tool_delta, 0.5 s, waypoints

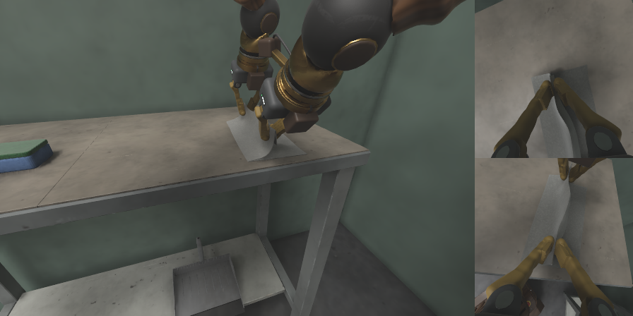R 60 127 350, -16 71 69, 97 0 23, 2. L 21 127 525, -10 90 42, 97 0 23, 2. Camera 1020, 0 46 89, 100 1 0

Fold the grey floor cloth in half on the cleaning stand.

R523472477500500500498 L515472471500500500498
